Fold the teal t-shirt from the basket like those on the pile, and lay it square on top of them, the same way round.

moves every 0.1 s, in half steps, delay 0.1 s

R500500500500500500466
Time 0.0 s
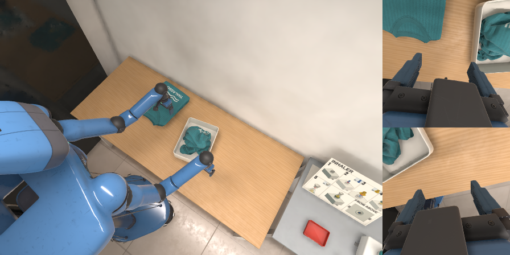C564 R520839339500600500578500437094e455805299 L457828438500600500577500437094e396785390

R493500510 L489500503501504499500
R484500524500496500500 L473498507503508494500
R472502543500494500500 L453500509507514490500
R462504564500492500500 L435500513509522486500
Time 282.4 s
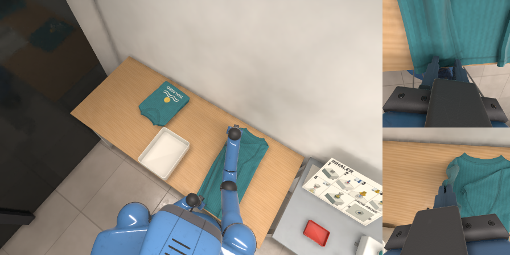C564 R575848407519586548594498466002e555836309 L517893294526596500572480433030e434864261

R556518460496496495500
R555524463496494495500
R552530466496494495500
R551536467496494495500
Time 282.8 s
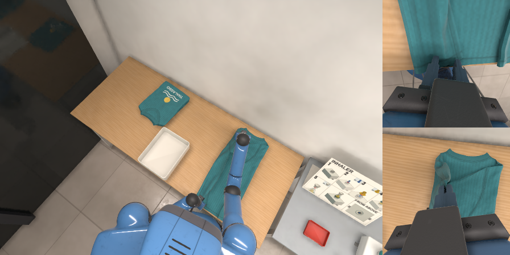C564 R587852398519587546595495469002e560840303 L517893294526596500572480433030e434864261

R549544468496494495500
R543548470496494495500
R538552473494494496500
R535556476493494495500
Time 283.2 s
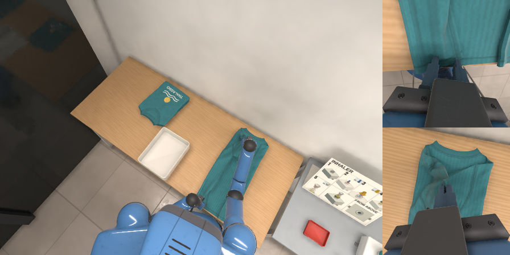C564 R598861391520588544596491474002e564845297 L517893294526596500572480433030e434864261

R533558480493494495500
R530560479494494496500
R528562480494492496500
R524562482494492496500
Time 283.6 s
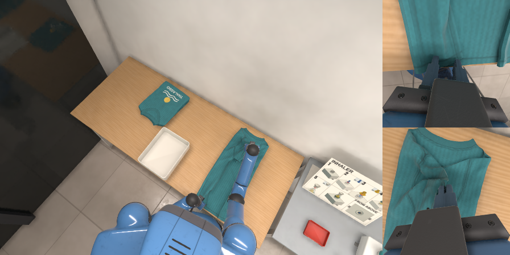C564 R605874386520589540597487480002e566848292 L517893294526596500572480433030e434864261

R518554487495494498500
R512538492496496497500
R505518496
hold
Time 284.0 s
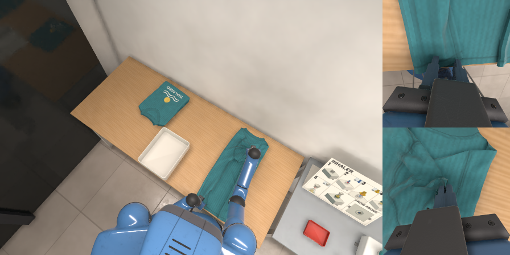C564 R609886383520591537598484485002e566849289 L517893294526596500572480433030e434864261

R500498500
hold
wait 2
R502506499499498503527
R502510499 L499500498501498502500
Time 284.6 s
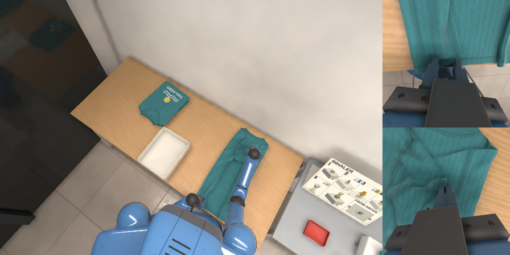C564 R609887383521591537598484485002e566849289 L517893294526596500572480433030e434864261

R502510499
R500508500 L500498500
L498494501
R498500501 L498490501
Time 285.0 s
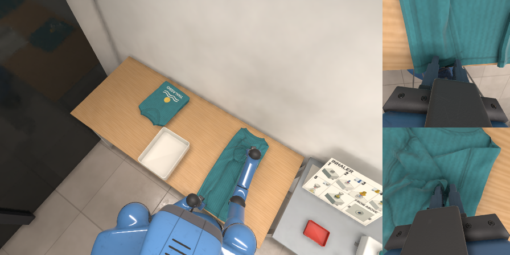C564 R610889383519591537598485486022e567849289 L517893294525597500573481434030e434864261

R498494501 L500482500
R501488502 L501472502
R502476504 L500464504500502496500
R502464508 L498460510498504492500
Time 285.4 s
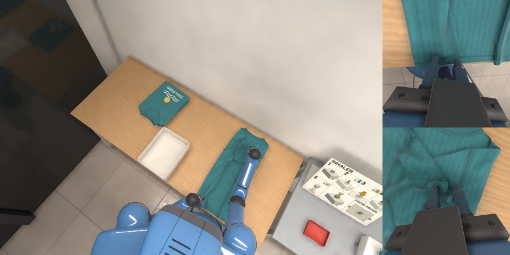C564 R610888383519591537598485486029e567849289 L517889294526597500572481434030e436864261

R498456519504504500500 L495462513498506492500
R492456530510506502500 L493466514500504491500
R486460544513508505500 L492472515501502493500
R479466554514510507500 L490476516500502496500
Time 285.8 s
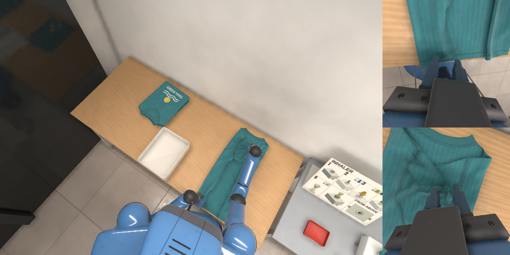C564 R609879387520590540598486483029e568847293 L516881297532595499569476432030e437864262

R477480558515510508500 L492482515500500496500
R477490560517510507500 L492490515500500496500
R480496547514508507500 L494496510
R482498533512504506500 L496496506
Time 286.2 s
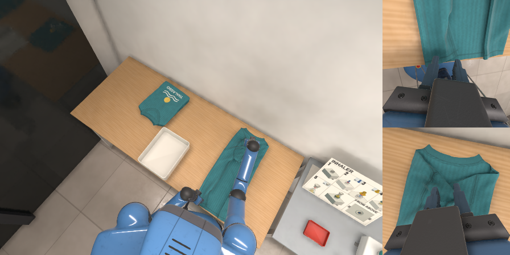C564 R605874400518586548596494474029e567843298 L514877300535594499567474431030e437864262

R493498517508500503500 L497498504
R498498505
hold
hold
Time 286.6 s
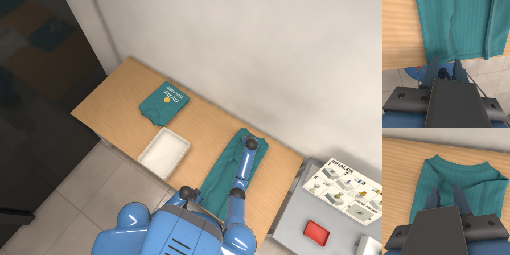C564 R603874405517583553596498473029e567842300 L513877301536593499567473431030e438864262

R502508513504500500484
R502520528510502497500
R499530545514502498500
R496536557519502498500
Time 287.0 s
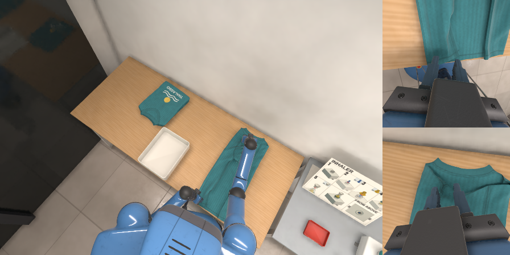C564 R603877409518580557596498472028e567841300 L513877301535593499567473431030e438864262

R495538554517500499500
R494536543513500498500
R492530530
R492526520
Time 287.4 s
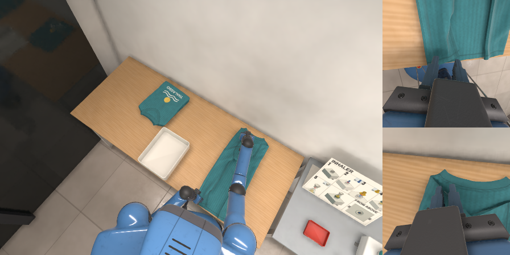C564 R602886420519574565596500471013e566837305 L513877301535593499567474431030e438864262

R492524515
R491520513
R485512514
R481506516
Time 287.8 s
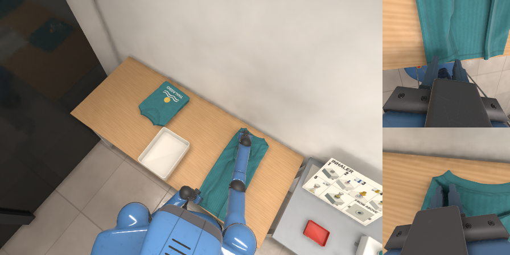C564 R600890423519574565596500471013e566833309 L513877301535593499567474431030e438864262

R481502516
R482498513
R481500511
R484498512
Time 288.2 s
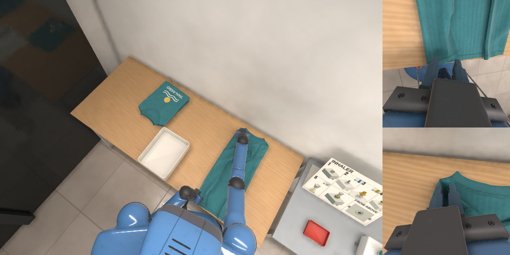C564 R596891426519574565596500471013e565829313 L513877301535593499567473431030e438864262

R488488508
R492478502
R494472496
R496468491
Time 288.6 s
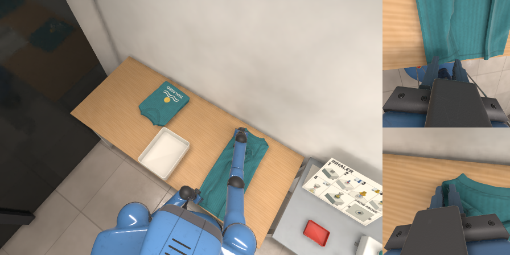C564 R593888428519574565596500471013e564829314 L513877301535593499567473431030e438864262

R500460476498502501500
R503456459494504501500
R503460459492506502500
R501470471
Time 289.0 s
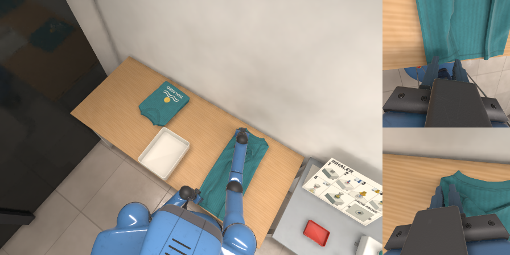C564 R593879421520575562595500469013e562836308 L513877301535593499567473431030e438864262

R500484487498502501500
hold
hold
hold
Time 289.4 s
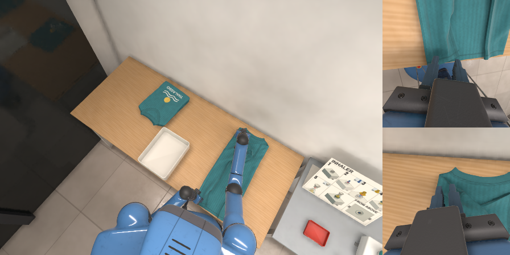C564 R593876419521577561595500468013e562838306 L513877301535593499567473431030e438864262

hold
hold
L510502497502506499486
L520506495504514500500
L531512492506522499500
